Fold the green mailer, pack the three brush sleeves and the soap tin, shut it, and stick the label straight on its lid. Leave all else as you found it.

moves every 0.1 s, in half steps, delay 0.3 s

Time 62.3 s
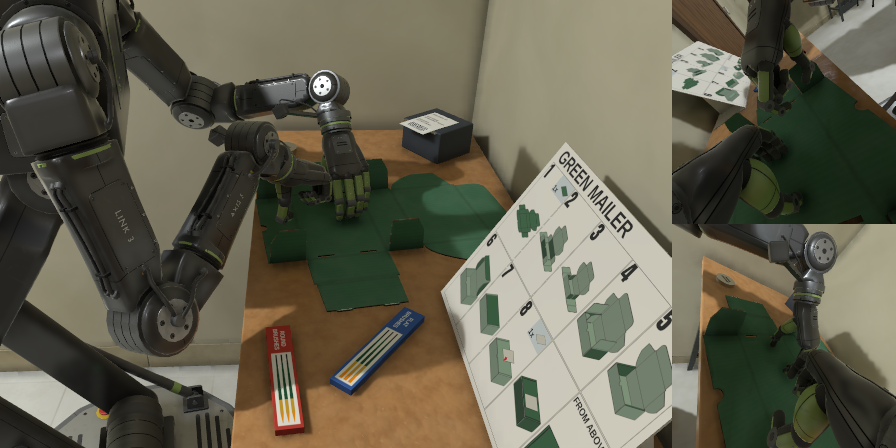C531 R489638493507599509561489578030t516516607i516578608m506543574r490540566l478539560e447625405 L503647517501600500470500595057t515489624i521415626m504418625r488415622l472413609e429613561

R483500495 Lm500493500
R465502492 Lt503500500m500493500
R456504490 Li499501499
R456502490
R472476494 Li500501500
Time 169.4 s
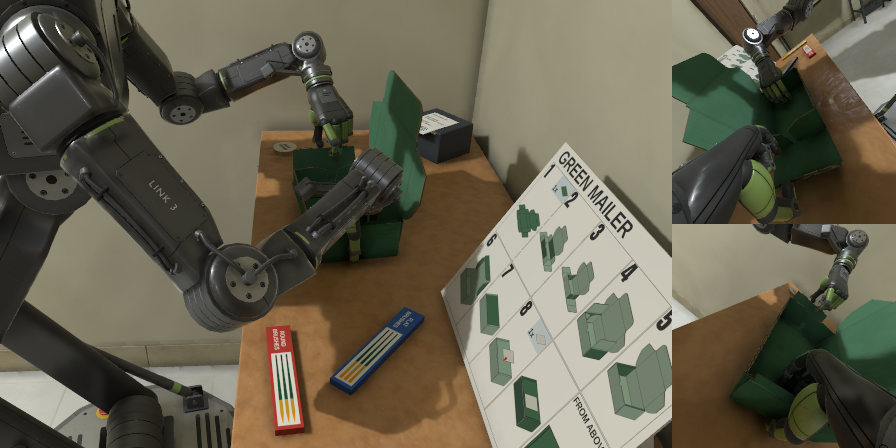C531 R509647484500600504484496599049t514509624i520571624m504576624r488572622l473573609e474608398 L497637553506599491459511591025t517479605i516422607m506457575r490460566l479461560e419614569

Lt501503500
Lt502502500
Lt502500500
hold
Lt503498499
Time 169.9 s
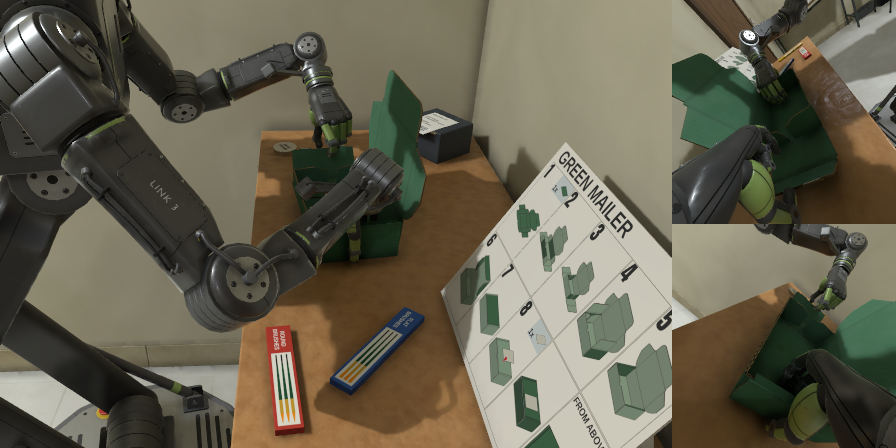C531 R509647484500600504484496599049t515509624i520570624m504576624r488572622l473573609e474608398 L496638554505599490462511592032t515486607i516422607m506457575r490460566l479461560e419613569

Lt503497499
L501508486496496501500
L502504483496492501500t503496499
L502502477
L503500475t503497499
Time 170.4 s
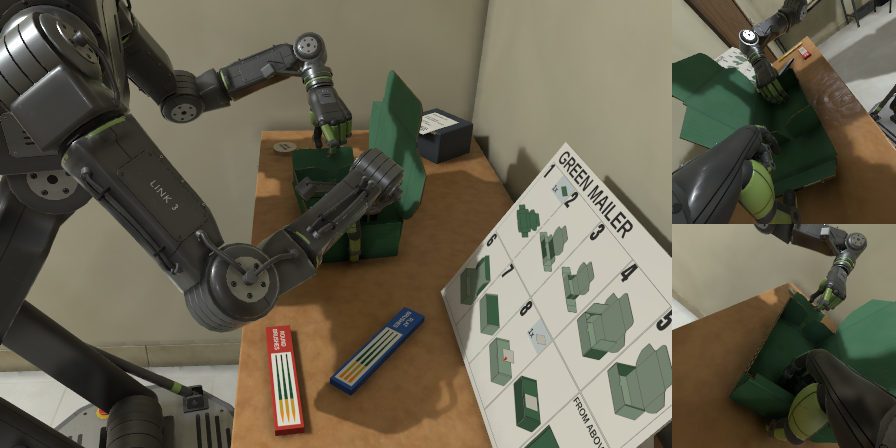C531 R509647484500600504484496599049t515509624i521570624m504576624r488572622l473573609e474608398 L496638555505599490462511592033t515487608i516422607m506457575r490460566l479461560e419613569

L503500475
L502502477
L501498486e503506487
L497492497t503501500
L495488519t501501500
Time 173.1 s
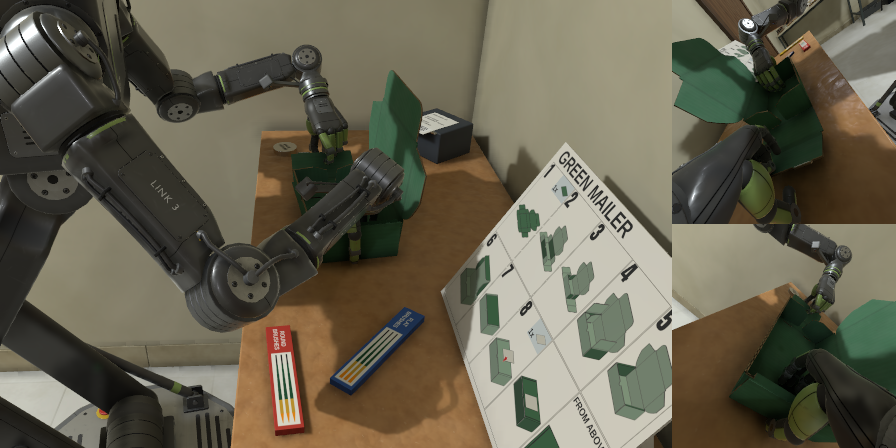C531 R509647484500600504484496599049t515509624i521571624m504576624r488572622l473573609e474608398 L494647563505599488459513590030t516484607i516422607m506457575r490460566l479461560e416614570

L504478473
L504474476
L505474478
L504478479500504500500
L500484482500508500500
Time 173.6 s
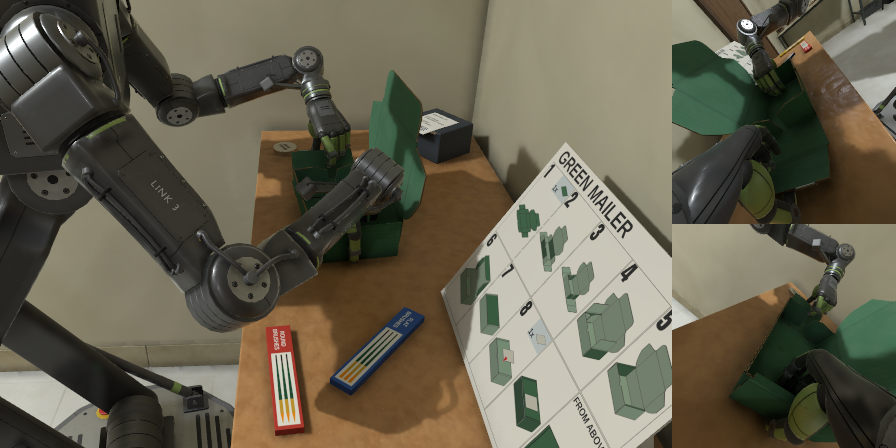C531 R509647484500600504484496599049t515509624i521571624m504576624r488572622l473573609e474608398 L495645557505599489459512590030t516484607i516422607m506457575r490460566l479461560e416615568

L500490490
L499496496
hold
hold
Li500505500
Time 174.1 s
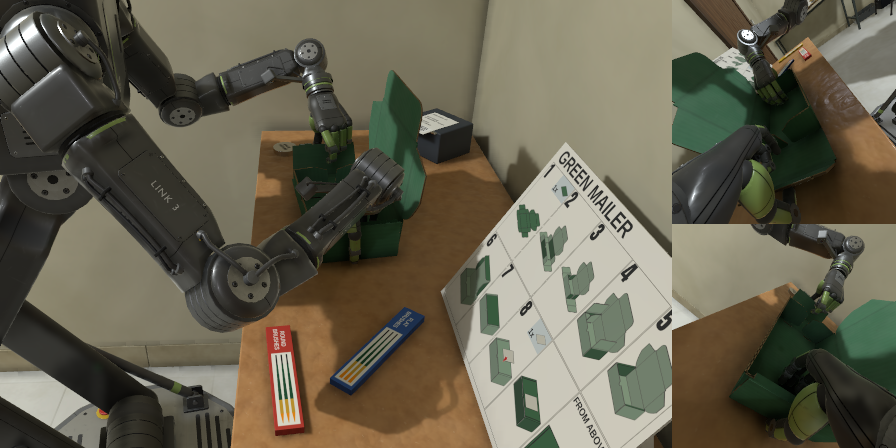C531 R509647484500600504484496599049t515509624i521571624m504576624r488572622l473573609e474608398 L496640551505599489462512592030t516484607i516422607m506457575r490460566l479461560e418614568

L500500500
Li500505500
Li500505500
Li500505500
Li500505500
Li500505500
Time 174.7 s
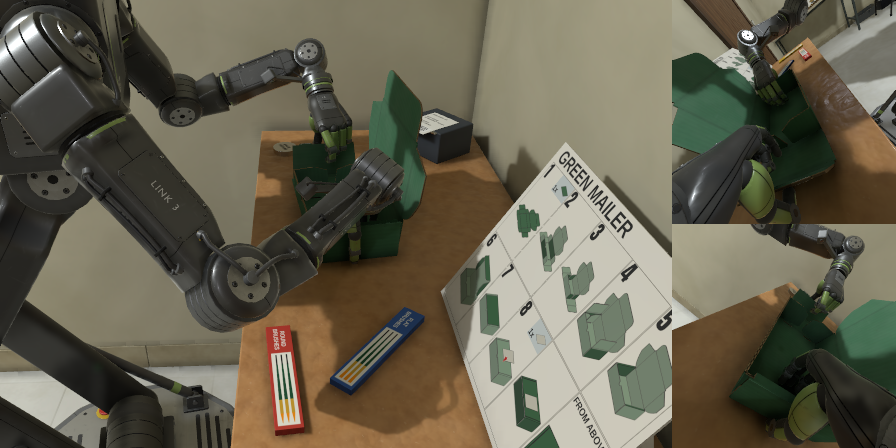C531 R509647484500600504484496599049t515509624i521571624m504576624r488572622l473573609e474608398 L496640551505599489462512592028t516484607i516427607m506457575r490460566l479461560e418615568

Li500505500
Li500505500
Li500505500
Li500505500
Li500505500
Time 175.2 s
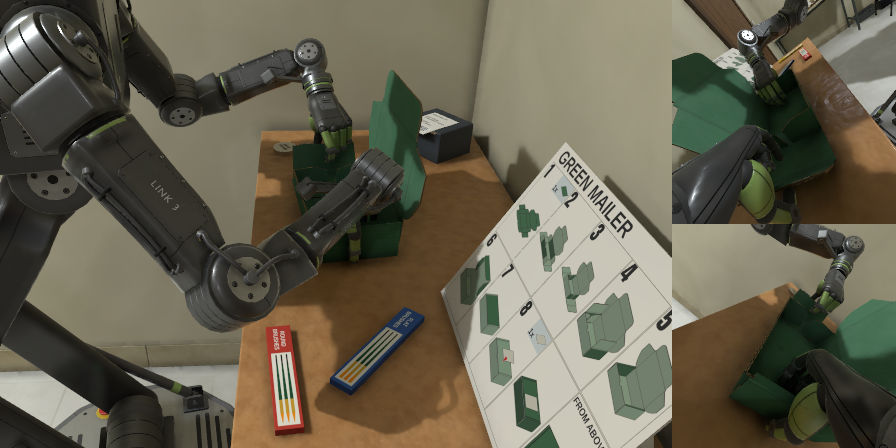C531 R509647484500600504484496599049t515509624i521571624m504576624r488572622l473573609e474608398 L496640551505599489462512592024t516484607i517434608m506457575r490460566l479461560e418615568

Li500505500
Li500505500
Li500505500
Li500505500
Li501505500
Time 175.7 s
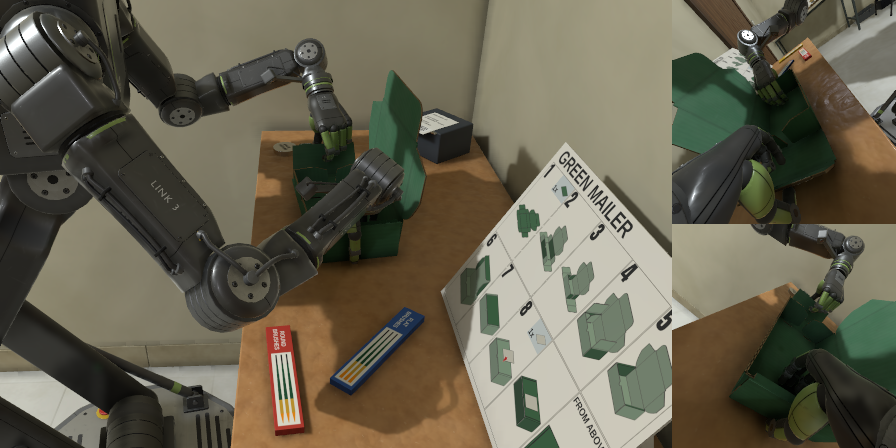C531 R509647484500600504484496599049t515509624i521571624m504576624r488572622l473573609e474608398 L496640551505599489462512592020t516484607i518441608m506457575r490460566l479461560e418615568

Lt501495499i501504497m500500499r500500499l500500499
Lt501487497i502508493m500500497r500500497l500500497
Lt502481495i503513489
Lt502483495m500500497r500500497l501499497
Lt502485496i503513494m500500497r500500497l501499498
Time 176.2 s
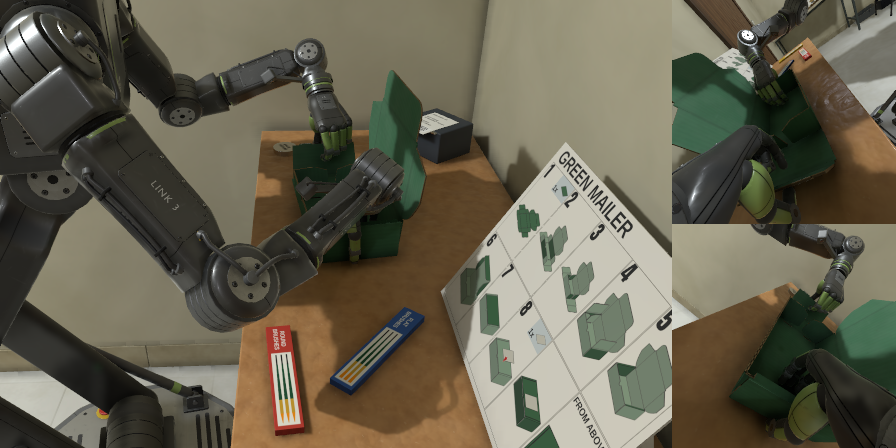C531 R509647484500600504484496599049t515509624i521571624m504576624r488572622l473573609e474608398 L496640551505599489462512592016t516484607i519448608m506457574r490460566l479461560e418615568

Lt502482493m500500497r500500497l501499498
Lt503483491i503514492m500500497r500500497l500500498
Lt503483488i503514488m500500497r500500497l500500498
Li504515487m500500497l500500498
Lm500500497r500499497l500499498
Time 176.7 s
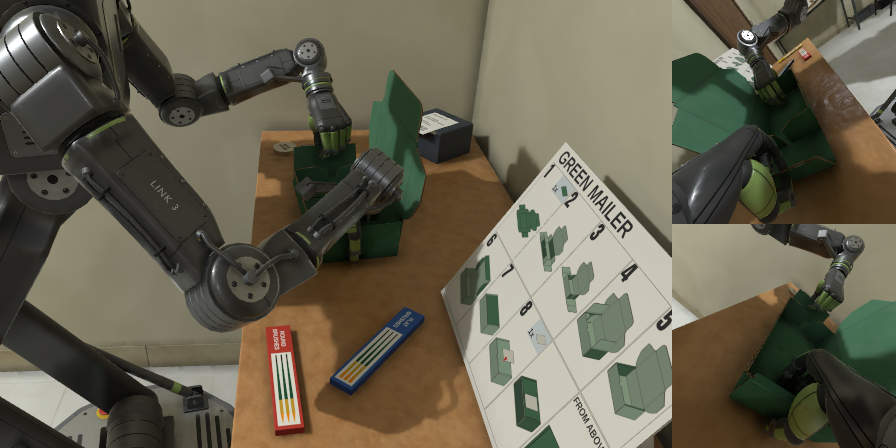C531 R509647484500600504484496599049t515509624i521571624m504576624r488572622l473573609e474608398 L496640551505599489462512592000t516469608i521455604m506457569r490460561l479460555e418615568

hold
Lm500499498l500499498
hold
L501496502m500499498r499499499
L501488502503500500500
L504474492511500504500
L505460478519500508500
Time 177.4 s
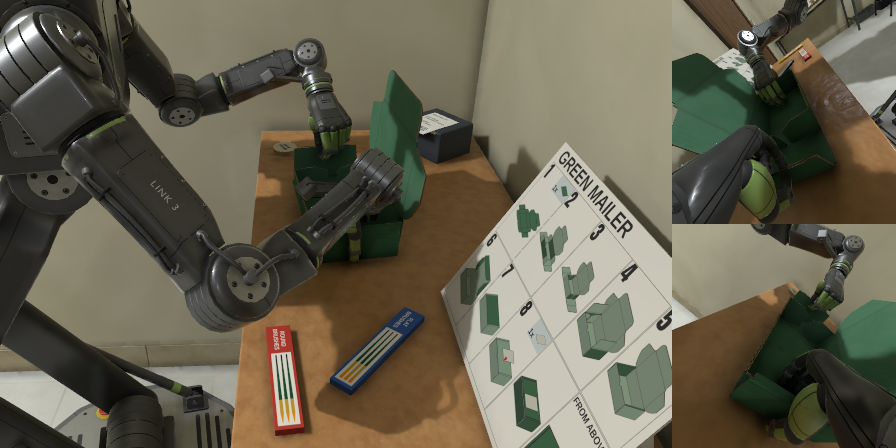C531 R509647484500600504484496599049t515509624i521571624m504576624r488572622l473573609e474608398 L496640551505599488462513592000t516468609i520454605m507456564r490459557l478459551e418615568

L510450456529500513500
L514448435537500517500e562468504
L520460417542500517500e575452506
L522478407542500517500e583444497
L521496408538498515500i504516484r500499500e581448483
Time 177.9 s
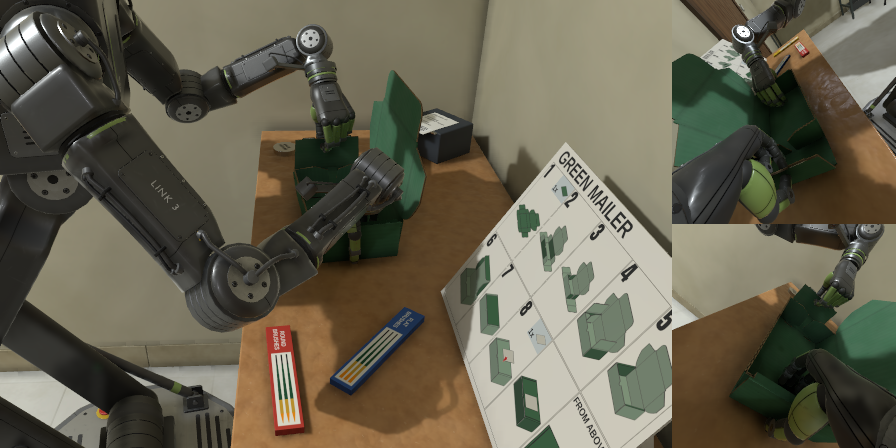C531 R509647484500600504484496599050t515509624i521571624m504576624r488572622l473573609e474608398 L497632547499600502462498593000t516468609i520454606m507455563r490458556l478459551e424612568

L520512420533498515500e573456472
L515518442522500511500e551470471
L507516474509500505500e523486487
L496498524479500494500t504486488i505518482
L484484569453500484500
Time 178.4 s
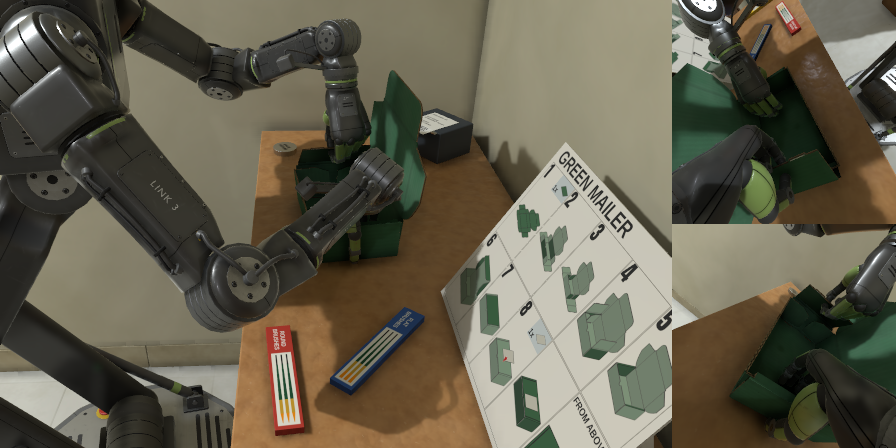C531 R509647484500600504484496599050t515509624i520571624m504576625r488572622l473573609e474608399 L501626525484591539466458584000t515467609i520453607m507455563r490458556l478459551e445598565

L477490599444498479500
L477504596447498479500
L484508559466498487500
L494504521
L501500502497500500500t503487490
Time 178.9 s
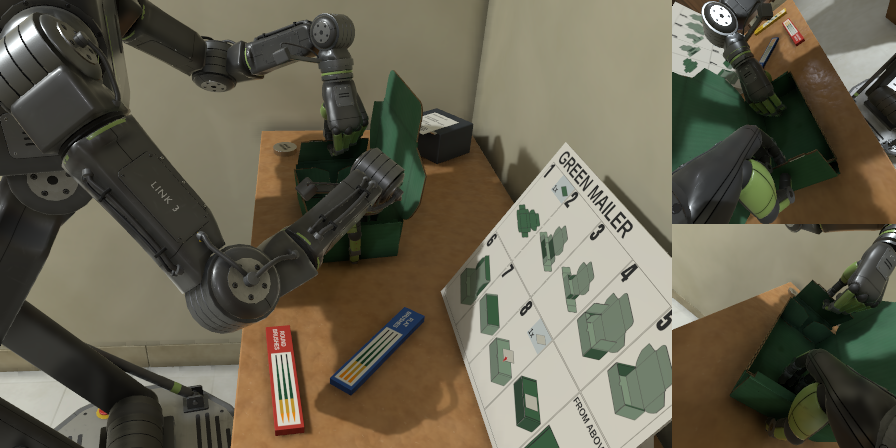C531 R509647484500600504484496599050t515510624i520572624m504577625r488572622l473573609e474608398 L500625531490596526464472589000t516467608i520453607m507455563r490457556l478459551e435598576

hold
L500500500
Lt502489494i503514488
L498498504496498498500t501496498i501505496
L498492507492498496500t500501500i500499500
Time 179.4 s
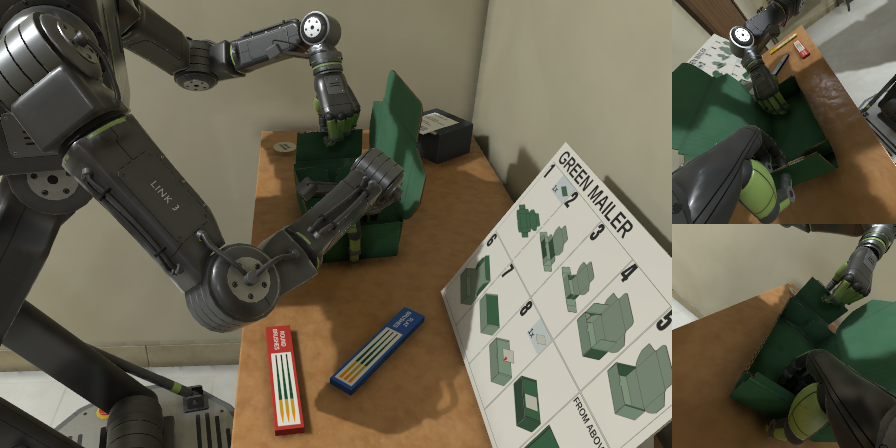C531 R509647484500600504484496599050t515509624i521571624m504577625r488572622l473573609e474608398 L498626541497600507463493593000t516467608i520453606m507455563r490457556l478459551e426600580

L499476506492500496500t500504500i499497501
L501458504492500496500t500506500i499495501
L501448502t499515498i497478501m500500502r500501502l500500503
L498450501t500512500m500501507r500502506l500501503
L500468500t500507500m500500506r500501504l501502506
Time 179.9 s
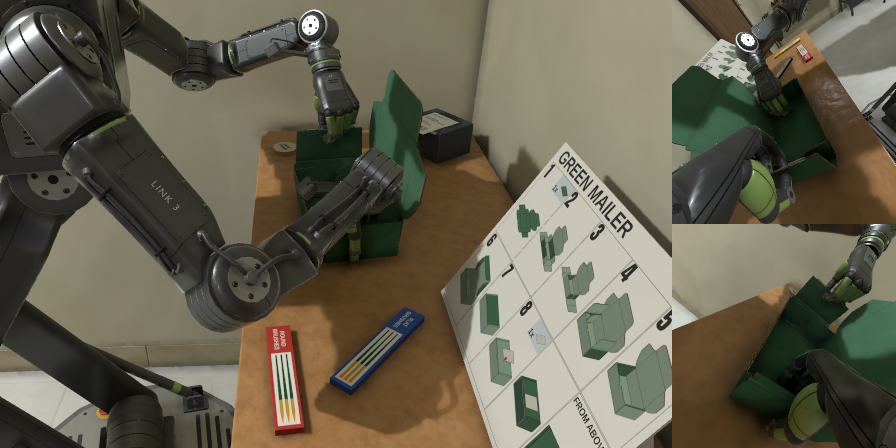C531 R509647484500600504484496599050t515509624i521571624m504577624r488572622l473573609e474608398 L498625541499600503462497592000t516468608i520452606m507455563r490457556l478459551e425600581

L500488500t501497499m500500506l500501504
Lt501495498m500500506r500500502l500500503
Ll500500502
Lr500500502
Lt500499500r500500502e506520479
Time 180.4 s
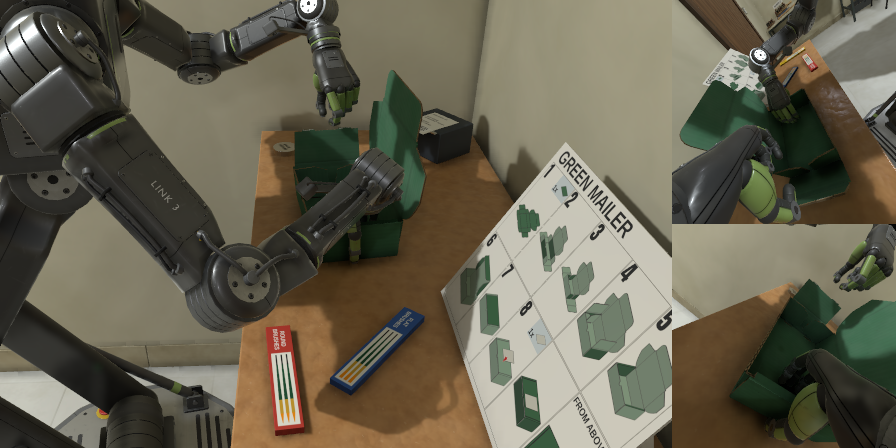C531 R509647484500600504484496599050t515509624i521571624m504577625r488572622l473573609e474608398 L498614542500600500462500592023t516482608i517430607m507456569r490459561l478460555e427597582

Lr500500502l501500501e513538459
Lr500500502e515542449
Le518538446
Lr500501501l500501501e521534444
Lr500501501e520528445
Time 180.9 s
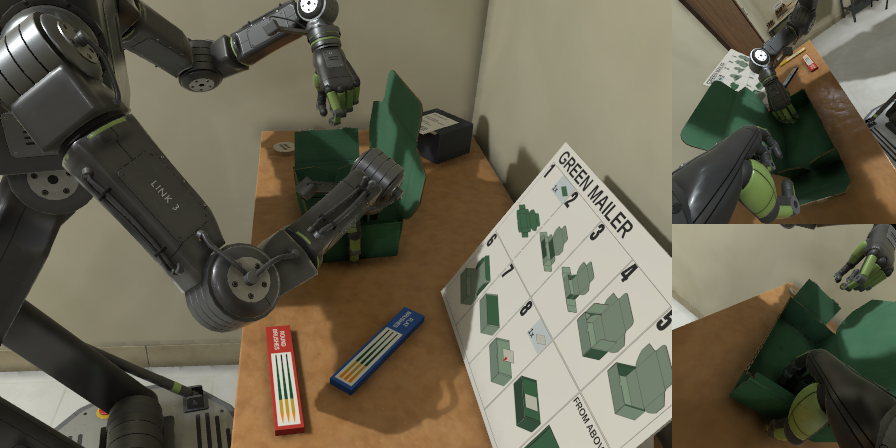C531 R509647484500600504484496599050t515509624i521571624m504576625r488572622l473573609e474608398 L498614542500600500462500592018t517477606i517430607m507456574r490459564l478460558e428601578

Le514516463
hold
hold
hold
Lt500500501i500499502m500500501
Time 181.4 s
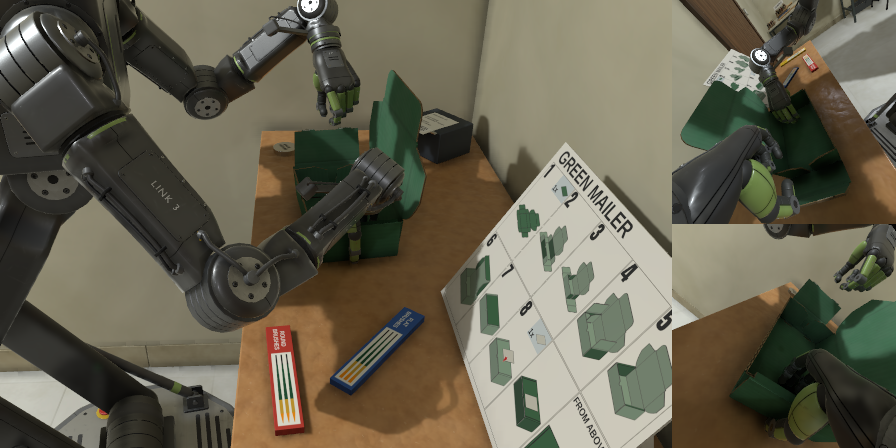C531 R509647484500600504484496599050t515509624i521571624m504577625r488572622l473573609e474607399 L498614541500600500462500592018t517476606i517430607m507456574r490460566l478461560e432609565

Lt501505509i499492511m499499512r500501505l501500501
Lt502518516i501479517m498489532r499498527l501502514
Lt499529516i502473514m497461547r497471551l499490538
Lt500529508i504478506m498441537r497444549l493458546
Lt498519501i504489501m499449518r499443528l492438529
Lt498508498i503494499m500476502r500464506l495449506
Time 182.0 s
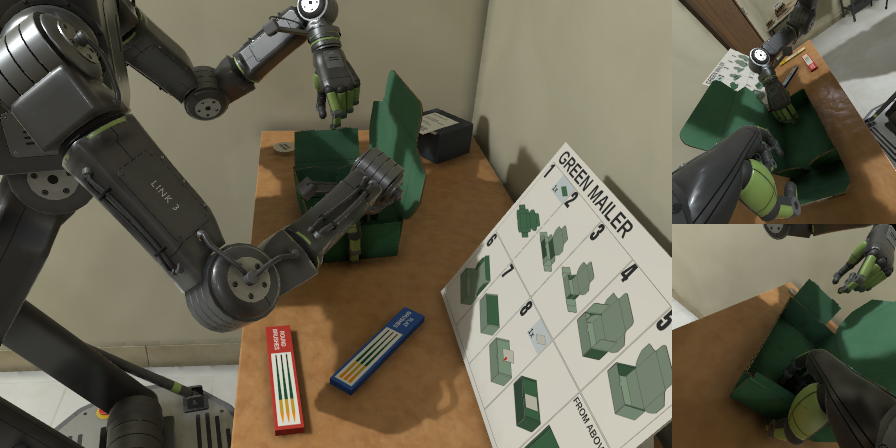C531 R509647484500600504484496599050t515509624i521571624m504577625r488572622l473573609e474607398 L498614541500600500462500592030t518482615i516420619m506456588r490462574l479463563e433609564

Lm501491499r500481498l499474494
Lr500490498l500490495
L494498515499504498500t499486501i500512500m500511500r500508499l500508504e493494516
L484498544496508498500t500484501i500512501r500511500l500505503e475482546
L476498571490512498500t500485501i500512500m500512500r500511500l501506503e458468572
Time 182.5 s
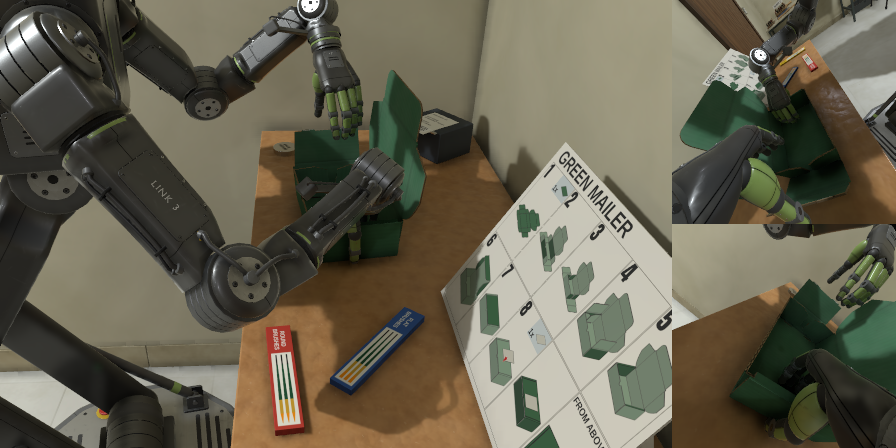C531 R509647484500600504484496599050t515509624i521571624m504577625r488572622l473573609e474607398 L498614541500600500462500592096t516512623i521396625m504397625r488399623l472402605e433609564

L469498592487516497500t500499500i500501500m500501500r500506500l501504501e447456584
L471510588489516496500t500490500i500506500m500504500r500508500l500506502e448454576
L479528566492510496500t500496500m500505500r500504500l500503501e456466554
L487544539494506499500i500504500r500504500l500503501e467482529
L496552514t500498500m500501500
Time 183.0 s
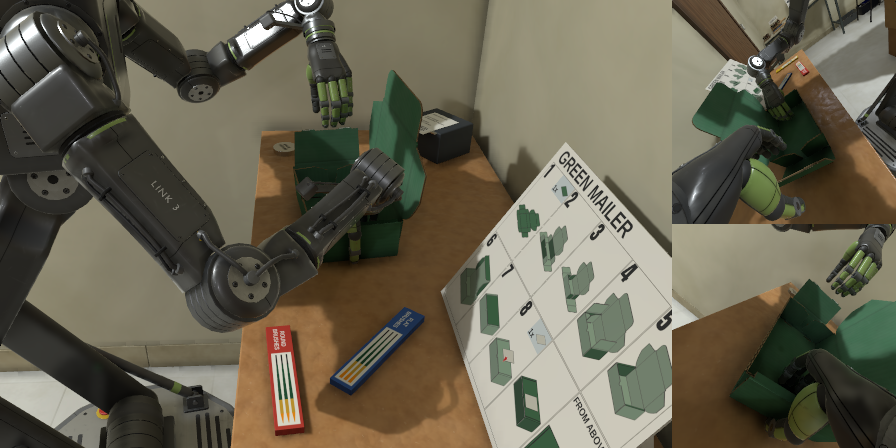C531 R509647484500600504484496599050t515509624i521571624m504577625r488572622l473573609e474607398 L493614555502600494470506595073t515496624i521409625m504408625r488408622l473407608e425603578

L502542496t501485499i500507500m500503500
L505518481t500501500i500501500m500501500
L506500472m500502500
L508490462499500498500i500498500
L510488458496500498500
